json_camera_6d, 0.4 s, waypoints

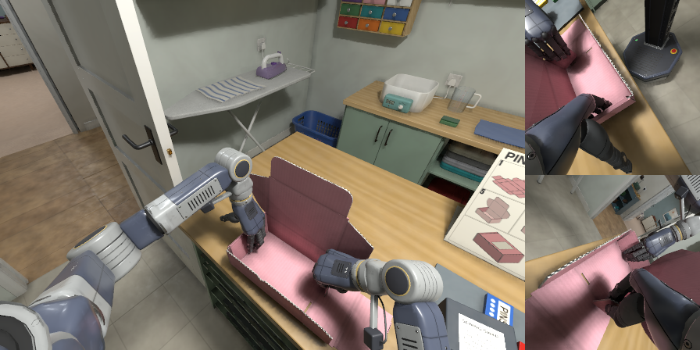R 160 265 602, 13 55 82, -89 -30 34, 0, tips 14 38 123, 21 50 125, 4 51 123, -12 51 121, -29 51 109. L -72 166 706, -37 50 78, -71 -69 11, 96, tips 15 12 123, 21 -106 124, 4 -108 125, -13 -107 121, -26 -95 106. Base. Head 14 40. Camera 1488, 0 -76 -65
{"right": {"position": [0.160, 0.265, 0.602], "rotation": [-0.430, 0.778, -0.457, -0.894, -0.296, 0.338], "gripper": 0.000, "thumb": [0.014, 0.038, 0.123], "index": [0.021, 0.050, 0.125], "middle": [0.004, 0.051, 0.123], "ring": [-0.012, 0.051, 0.121], "little": [-0.029, 0.051, 0.109]}, "left": {"position": [-0.072, 0.166, 0.706], "rotation": [-0.597, 0.515, -0.615, -0.712, -0.694, 0.110], "gripper": 0.096, "thumb": [0.015, 0.012, 0.123], "index": [0.021, -0.106, 0.124], "middle": [0.004, -0.108, 0.125], "ring": [-0.013, -0.107, 0.121], "little": [-0.026, -0.095, 0.106]}, "base": [0.000, 0.000, 0.000], "head": [0.244, 0.702]}

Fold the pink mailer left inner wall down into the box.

{"right": {"position": [0.162, 0.274, 0.610], "rotation": [-0.434, 0.769, -0.470, -0.892, -0.294, 0.344], "gripper": 0.000, "thumb": [0.020, 0.069, 0.107], "index": [0.019, 0.030, 0.115], "middle": [0.004, 0.044, 0.120], "ring": [-0.012, 0.048, 0.120], "little": [-0.027, 0.048, 0.109]}, "left": {"position": [-0.079, 0.161, 0.713], "rotation": [-0.623, 0.500, -0.601, -0.686, -0.718, 0.114], "gripper": 0.096, "thumb": [0.015, 0.012, 0.124], "index": [0.020, -0.106, 0.124], "middle": [0.004, -0.106, 0.125], "ring": [-0.013, -0.107, 0.122], "little": [-0.027, -0.095, 0.106]}, "base": [0.000, 0.000, 0.000], "head": [0.244, 0.702]}
